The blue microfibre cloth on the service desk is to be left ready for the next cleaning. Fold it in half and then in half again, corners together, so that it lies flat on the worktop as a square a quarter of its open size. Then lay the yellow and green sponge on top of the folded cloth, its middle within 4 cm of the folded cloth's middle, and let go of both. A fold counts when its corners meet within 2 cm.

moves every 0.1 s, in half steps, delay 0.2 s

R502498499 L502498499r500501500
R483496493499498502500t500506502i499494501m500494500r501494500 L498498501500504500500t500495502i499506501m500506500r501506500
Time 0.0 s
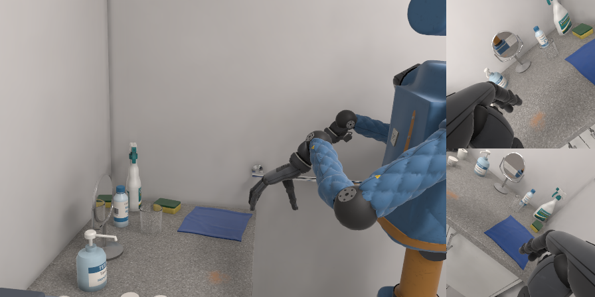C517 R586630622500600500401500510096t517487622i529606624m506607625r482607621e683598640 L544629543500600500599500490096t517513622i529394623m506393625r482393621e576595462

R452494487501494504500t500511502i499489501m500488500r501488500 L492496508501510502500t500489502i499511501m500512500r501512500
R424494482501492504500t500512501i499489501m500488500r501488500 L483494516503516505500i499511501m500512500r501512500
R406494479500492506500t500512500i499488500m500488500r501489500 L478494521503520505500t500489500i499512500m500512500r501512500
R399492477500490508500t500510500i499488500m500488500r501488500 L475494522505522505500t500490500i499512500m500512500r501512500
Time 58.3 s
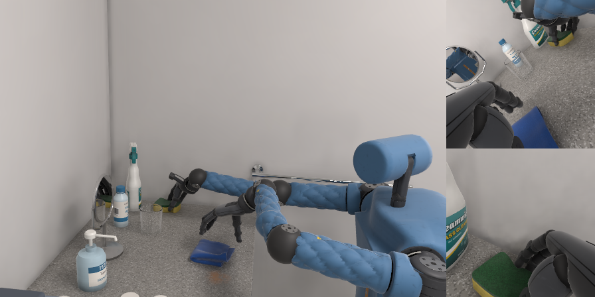C517 R458681658453588507497490599047t516512624i526576625m506574625r485569621e560648616 L508670576486599505594515469096t517512622i529398625m506394625r482395621e546631488

hold
L503496497495514505500t500492501i500504500m500506500r500504500
L503494495489528509500t500486501i499509500m500511500r501510500
L502494494489532511500i499510499m500512500r501511500
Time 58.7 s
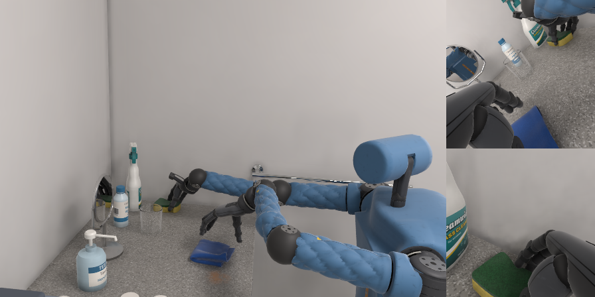C517 R458681658453588507497490599047t516512624i526576625m506574625r485569621e560648616 L509671576486599504594515468096t517512622i529398625m506394625r482395621e546631487

L502494494489532511500m500512500r501510499
L502494494488532513500t500496501i499506499m500512500r501511500
L503496495486534513500t500499499i499509500m500512500r501511500
L503496495486534513500t500499498i499511500m500510500r501512500
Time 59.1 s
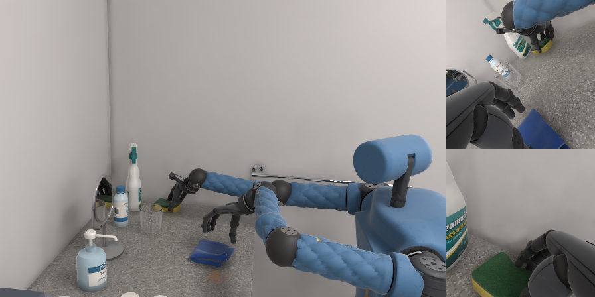C517 R458681658453588507497490599047t516512624i526576625m506574625r485569621e560648616 L508670575478597499582518445071t517497626i528410625m506409625r483407621e545630483

L504496493489534511500t500493499i500505500m500505500r500505500e497492481
L506496493489532511500t500490500i500504500m500503500r500504500
L504494493488532513500t500498500r500502500
L506498493489534511500t501488499i499510499m500505499
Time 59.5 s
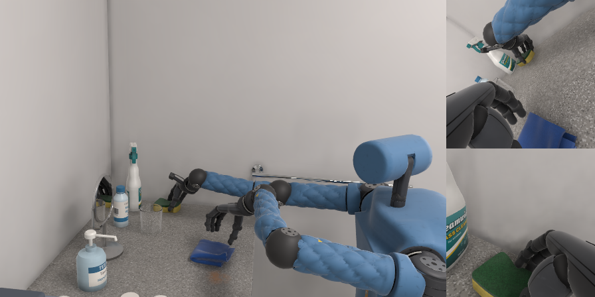C517 R458681658453588507497490599047t516512624i526576625m506574625r485569621e560648616 L508669574468595497563519424057t517493624i527420625m506420625r484419621e544629479

L506498491489534511500t500497500i500501500m500501500
L508498492489532511500t500499500
L508498492489532511500t499501500
L509498490486534513500i500498500m500499500
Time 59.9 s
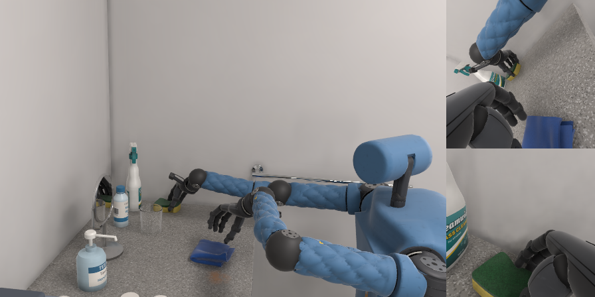C517 R458681658453588507497490599047t516512624i526576625m506574625r485569621e560648616 L509669573458591498539516409044t517485624i526425624m506423624r485421621e544628475

L511500489486534513500t500499500
L511500489489532511500e500492484
L511502489489532511500
L513502489488534513500
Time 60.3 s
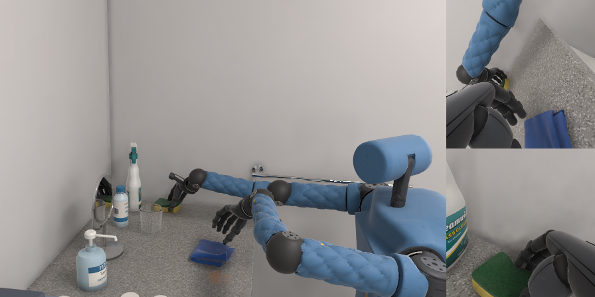C517 R458681658453588507497490599047t516512624i526576625m506574625r485569621e560648616 L510669572450586500514509401048t517486624i526422625m506422624r485421621e544627471

L513502489486534513500
L513502489487532511500
L512502487489532511500
L512502487489532511500
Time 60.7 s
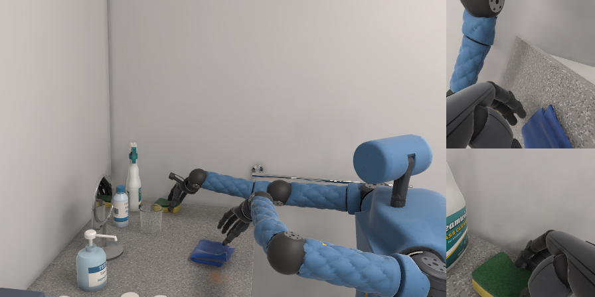C517 R458681658453588507497490599047t516512624i526576625m506574625r485569621e560648616 L513670570442581507485498401048t517485624i526421625m506421624r485421621e544625467

L511504489489530511500t500502500i500498500m500498500r500498500
L508518492492518506500
L503534495498506501500t500502500i500497500m500497500r500498500
L500536494t500503500i500497500m500497500r500498500e497520497
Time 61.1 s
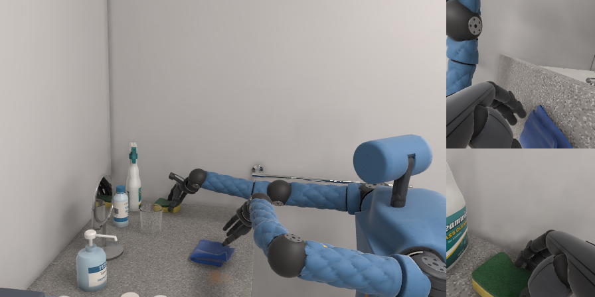C517 R458681658453588507497490599047t516512624i526576625m506574625r485569621e560648616 L514671568438577513467489406049t517486624i527421625m506421624r484420621e544625464

L500530494r500498500e498512501
L500522494t500504500i500497500m500497500r500497500e498514499
L502516494
L502508494t500503500i500497500m500497500r500496500
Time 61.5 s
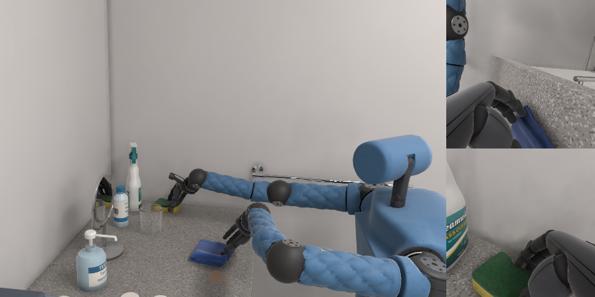C517 R458681658453588507497490599047t516512624i526576625m506574625r485569621e560649616 L514679567438577513466489407055t517489624i527418625m506417624r484418621e543628464

L502502494
L502498494t500504500i500495500m500496500r500496500
L502498494t500502500m500498500r500498500
Lt500504500i501494500m500496500r500497500
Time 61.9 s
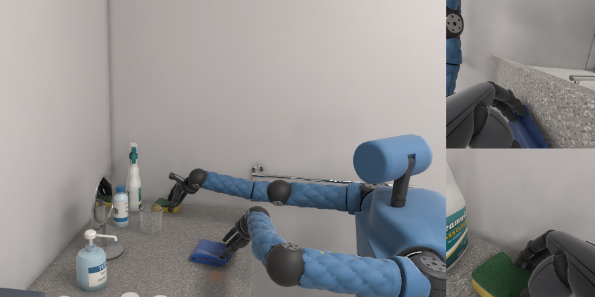C517 R458681658453588507497490599047t516512624i526576625m506574625r485569621e560648616 L514681566438577514466489407061t517492624i527415625m506415624r484414621e543630463

L501496496
L503484495t500504500i501493500m500496500r500497500
L505470491
L506452487t500504500i500495500m500497500r500496500
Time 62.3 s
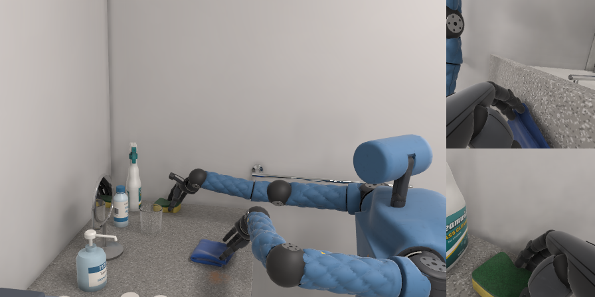C517 R458681658453588507497490599047t516512624i526576625m506574625r485569621e560648616 L514681566438577513466489407069t517495624i528410625m506411624r484411621e543630462

L503442482t500504500i500499500m500497500r500496500
L497442474t500504500m500497500r500496500
L491452471
L493472479
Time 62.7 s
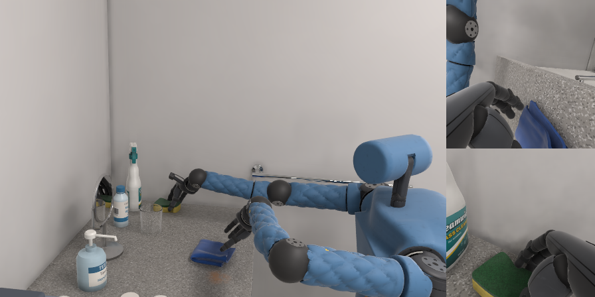C517 R458681658453588507497490599047t516512624i526576625m506574625r485569621e560648616 L514670563438577514466489407078t516500624i528405625m506407624r483406621e544626460

L498490491m500499500
hold
hold
L503500503502500501500t500498500i500502500m500503500r500502500
L506504508t500492500i499508500m500509500r501508500
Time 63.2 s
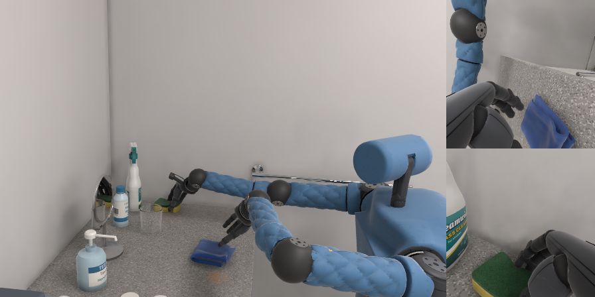C517 R458681658453588507497490599047t516512624i526576625m506574625r485569621e560648616 L512666559438577514466489407080t516502624i528405625m506405624r483405621e545623456

L506506508502502499500t500489500i499512500m500512500r501511500e498504508
L506506508504502499500t500489500i499511500m500512500r501511500
L504504507504500499500t500490500i499511500m500512500r501512500
L506506508502500499500t500490500i499511500m500511500r501512500
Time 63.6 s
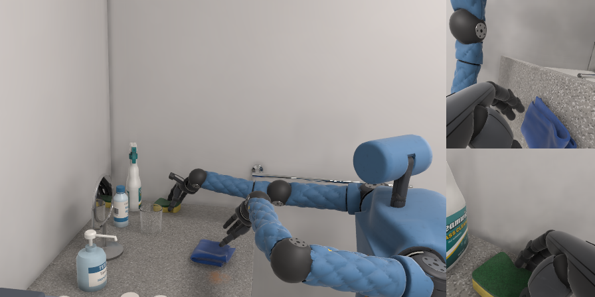C517 R458681658453588507497490599047t516512624i526576625m506574625r485569621e560649616 L513667561439577515465490407066t516495624i527412625m506413624r484412621e545624457

L506506508504500499500t500490500i500505500m500505500r500505500
L506506508504500499500t500497500i500505500m500504500r500504500
L504506507502502499500t501494499i500506499m500503499r500502500
L504506509502502499500t500499500i500503500m500501500
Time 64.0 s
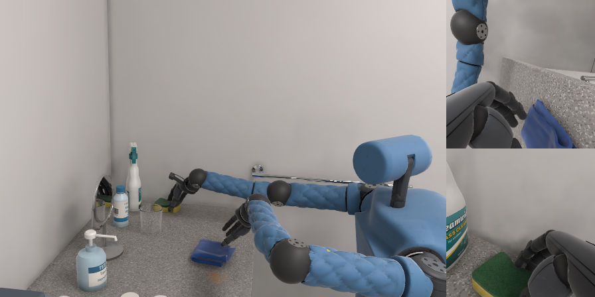C517 R458681658453588507497490599047t516512624i526576625m506574625r485569621e560649617 L514668563439577517465493407041t516483624i526425625m506426624r485425621e544625458

L506504510504500499500t501494499i500503499m500502500
L506504508504500499500t501484496i499508498m500505499
L507506506504502499500t500500501i500499500m500499500
L504506507t500504501
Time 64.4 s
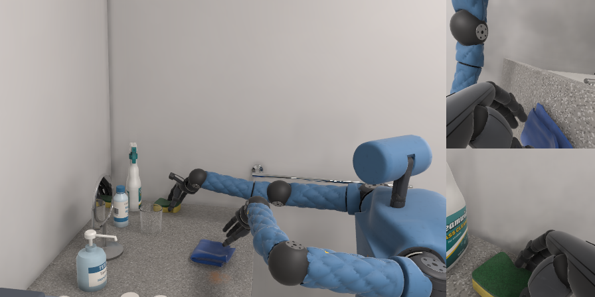C517 R458681658453588507497490599047t516512624i526576625m506574625r485569621e560649617 L514670566440578520464496407033t517478623i526429624m506428624r485427621e544627459

L504504507502500499500m500497501
L506504508504500499500t500504500
L506506508504500499500
L504508507502502499500
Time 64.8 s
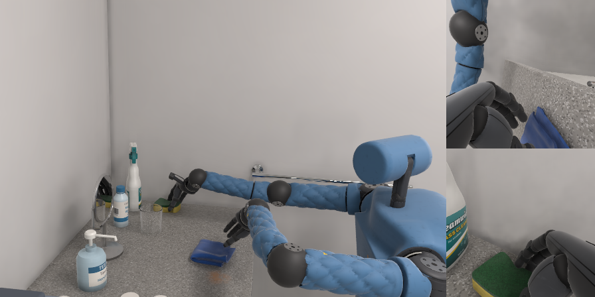C517 R458681658453588507497490599047t516512624i526576625m506574625r485569621e560649617 L515672568441578522464499407034t517478624i526428624m506427624r485427621e543629460

L503520503
L504530499t500502500i500498500m500498500r500498500
L503532497
L501526496t500503500i500497500m500497500r500498500
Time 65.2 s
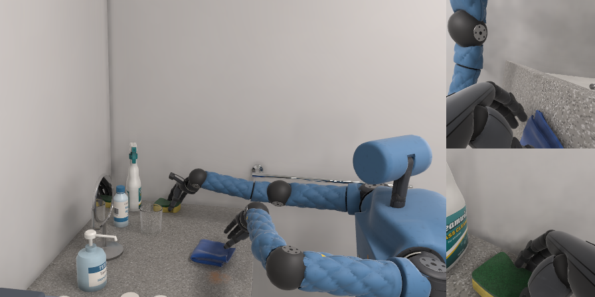C517 R458681658453588507497490599047t516512624i526576625m506574625r485569621e560649617 L515675569442578524463500407035t517479623i526428624m506427625r485427621e543631461

L500518494i500497500r500498500
L502512494t500503500m500498500r500498500
L500506494502502501500t500503500i500497500m500497500r500497500
L499500496502504501500t500504500
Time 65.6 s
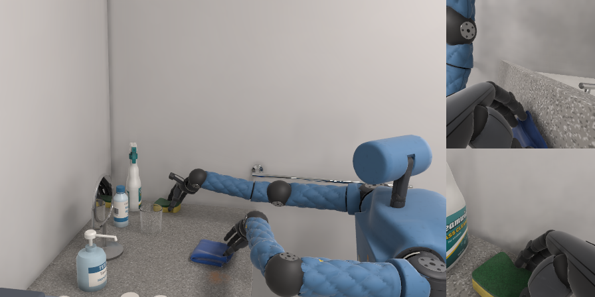C517 R458681658453588507497490599047t516512624i526576625m506574625r485569621e560649617 L515681569442578524463500407040t517481623i526425624m506425625r485425621e543635460

L497498495500504500500t500506500i500496500m500496500r500497500e501496498
L498498493500504500500m500498500
L500498494500506500500t500508500i501494500m500497500r500496500
L499498496500506500500i500497500r500498500
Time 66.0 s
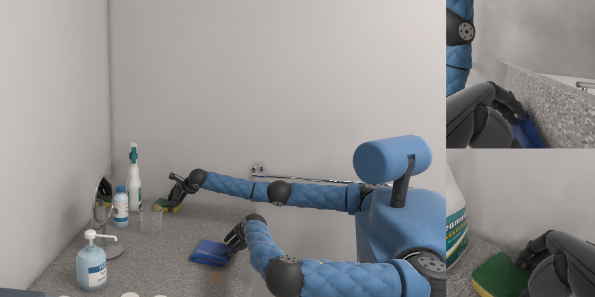C517 R458681658453588507497490599047t516512624i526576625m506574625r485569621e560649617 L515682568442578526461501408045t517484623i526422624m506422625r485422621e543635459

L499498496500506500500t501507500i500497500m500496500r500496500
L499496496500506500500
L503484495t501506500i500497500m500496500r500496500
L506470491
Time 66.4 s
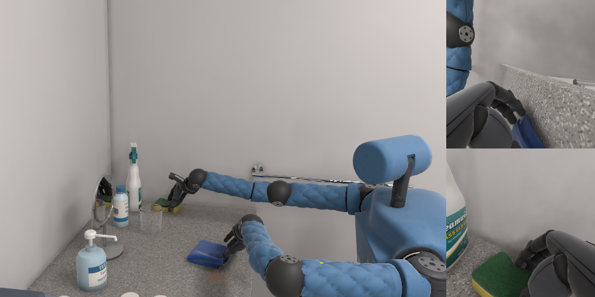C517 R458681658453588507497490599047t516512624i526576625m506574625r485569621e560649617 L514682568444578528456501410056t516491623i527418624m506419625r484418621e543636458

L506452487i500497500m500497500r500497500
L503444482t500500501i500497500m500497500r500497500
L497444474t500499500i500497500m500497500r500497500
L491452471
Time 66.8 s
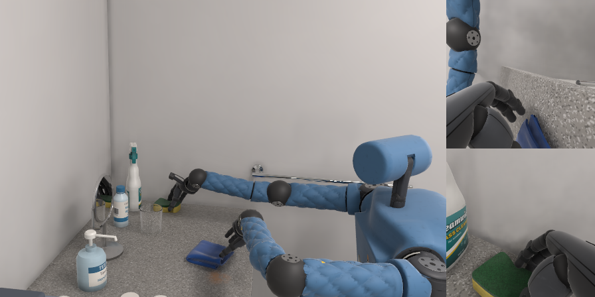C517 R458681658453588507497490599047t516512624i526576625m506574625r485569621e560649617 L514676566444578529455501411065t517496623i527415624m506415625r484415621e543633457

L493472479e503488488
Li500499500m500499500
hold
hold
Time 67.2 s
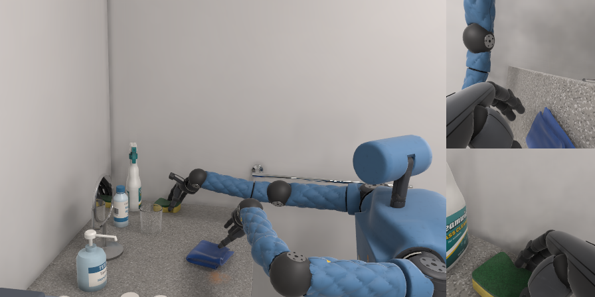C517 R458681658453588507497490599047t516512624i526576625m506574625r485569621e560649617 L513667561444578529455501411067t517495623i527412625m506412625r484412621e544629452

L502500501498500501500t499496500i500504500m500503500r500502500
L503502503495502505500t499490500i499509500m500509500r501508500
L503504503495502505500t500487500i499513500m500512500r501511500
L503506503495502505500t500498500i500501500m500501500r501507500
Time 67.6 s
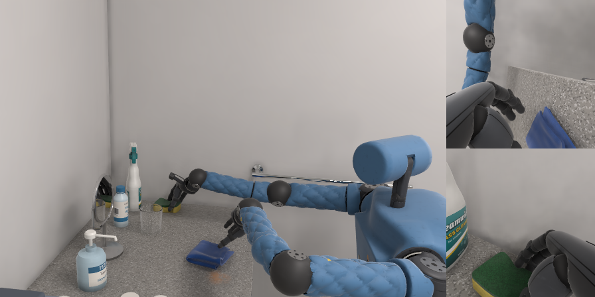C517 R458681658453588507497490599047t516512624i526576625m506574625r485569621e560649617 L513667561444578528455500411066t517495623i527412625m506412625r484412621e544629453

L503506503495502505500t501490500i500505500m500502500r501506500
L503504503495502505500t500501500i500502500m500503500r500502500
L503504503495502505500t500497500i500505500r500503500
L503504503495502505500t500499500i500501500m500501500
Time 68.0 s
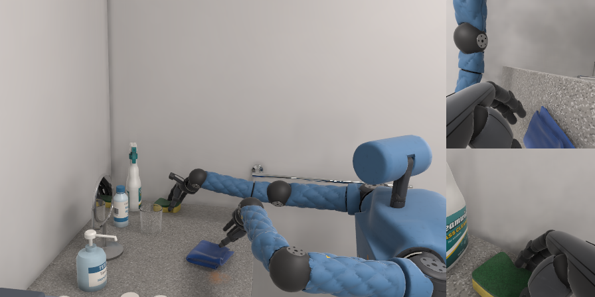C517 R458681658453588507497490599047t516512624i526576625m506574625r485569621e560649617 L513669562441577526454494412047t517483624i526421625m506419625r485423621e544628456

L501504502495502505500t501483497i499508499m500503499
L501504502495502505500t500499500i500501500m500502500
L503506503495502505500t500493499i500505499m500504499
L503506503495502505500t499507501i500497500m500501500
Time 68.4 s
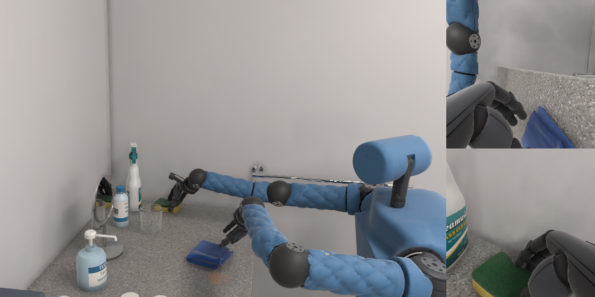C517 R458681658453588507497490599047t516512624i526576625m506574625r485569621e560649617 L513670563439576523453489413039t517480623i526425625m506423625r485425621e544627457

L504504501495500505500
L504504501495500505500t500507501i500495501m500498501r500499500
L504512501m500497501r500498500
L502522501t500503500
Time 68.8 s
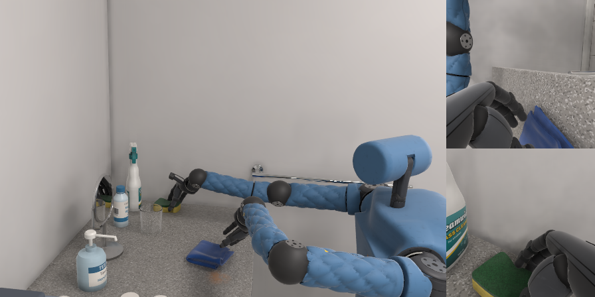C517 R458681658453588507497490599047t516512624i526576625m506574625r485569621e560649617 L513672564437575520452483414037t517480623i526426624m506426624r485425621e544626460

L502526499i500499500
L503524497
L503520497
L502514499
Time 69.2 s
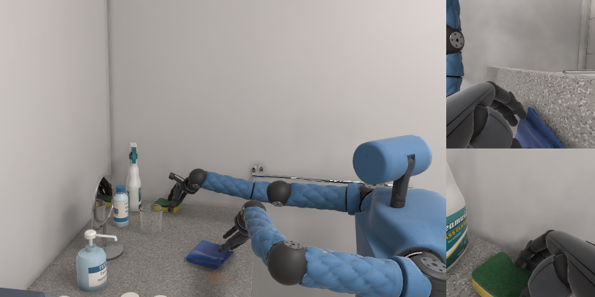C517 R458681658453588507497490599047t516512624i526576625m506574625r485569621e560649617 L513677564436574520452482414043t517483624i526424625m506423625r485423621e543628460

L502510499
L502506499
L501504496507500496500
L500504494517500490500
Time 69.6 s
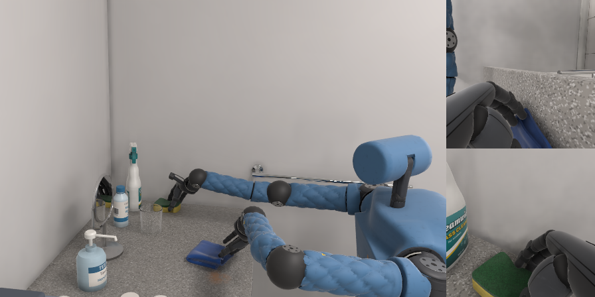C517 R458681658453588507497490599047t516512624i526576625m506574625r485569621e560649617 L513681564436574520452482414044t517484623i526423625m506423625r485423621e543630460

L498504491522500489500e500530471
L500504494519500491500i500499500
L501502496512500495500
Li500499500
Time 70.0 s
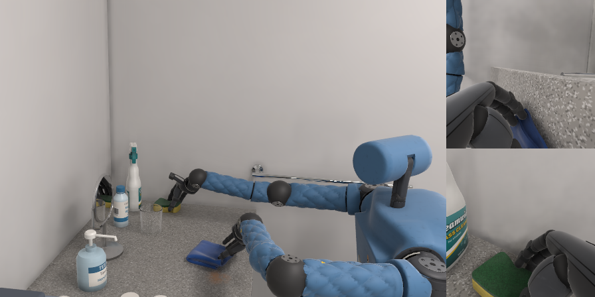C517 R458681658453588507497490599047t516512624i526576625m506574625r485569621e560649617 L512682564441575529452496413044t517483623i526424625m506423625r485423621e543636455

hold
hold
L502500499498500501500i500498500
L502502501496500501500
hold
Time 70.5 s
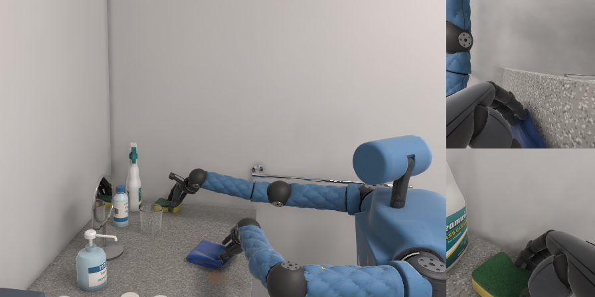C517 R458681658453588507497490599047t516512624i526576625m506574625r485569621e560649617 L512682564442575532451499413044t516483623i526424625m506423625r485423621e543637454

L502500499498502501500t501502500i500496500m500498499r500498500
L501500496t501503501
L501500496500504500500t501504501i500495501m500498500r500498500
L499500496500506500500t501505500i501494500m500498500r500498500
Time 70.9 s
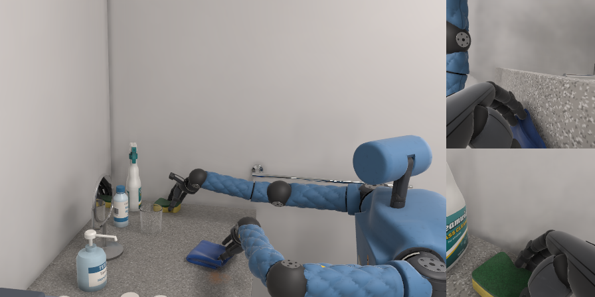C517 R458681658453588507497490599047t516512624i526576625m506574625r485569621e560649617 L512682564442575530451497413044t516483623i526423624m506423625r485423621e543636455

L497500495500506500500t501505500i501494500m500498500r500498500
L497502495500506500500t501506500i501493500m500497500r500497500
L499502498500506500500t500506500i501494500
L499500498500506500500t500507500i501492500m500497500r500497500
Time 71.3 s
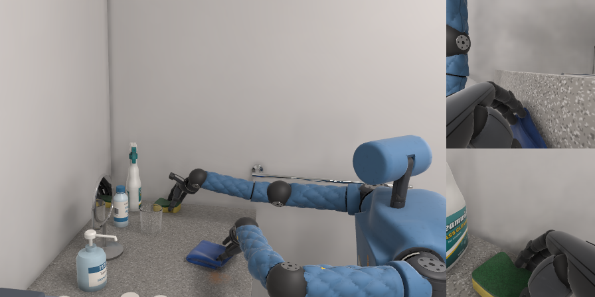C517 R458681658453588507497490599047t516512624i526576625m506574625r485569621e560649617 L512682563443575533448497415050t517487624i527420624m506420624r484420621e543637454

L499498496m500497500r500497500
L502486494498502499500t500507499i501491500m500496500r500496500
L505472491t500507499i501493500m500496500
L502452486502500499500t500506499i500496500r500497500
